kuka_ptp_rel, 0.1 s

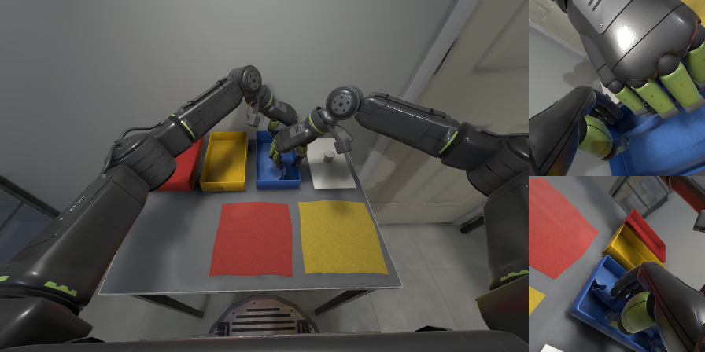R joints 82 40 -83 94 104 -60 -43, 491 -79 63, 10 0 -99, 0 100 0, 24, tips 15 27 124, 21 67 126, 4 66 125, -13 67 122, -28 69 109. L joints 78 2 -65 48 87 -67 -55, 607 -74 65, 19 0 -98, 0 100 0, 28, tips 15 -25 124, 21 -69 125, 4 -68 125, -12 -69 121, -28 -71 109. Torso joints 306. Base. Camera 100 -4 487, 63 -2 -77, -3 -100 0

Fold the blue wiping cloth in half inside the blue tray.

R: PTP_REL {A1 0.54, A2 0.11, A3 0.41, A4 0.19, A5 0.31, A6 -0.67, A7 0.36}
L: PTP_REL {A1 0.46, A2 0.10, A3 0.20, A4 0.48, A5 -0.02, A6 -0.50, A7 0.60}
L: GRIP(28.6)
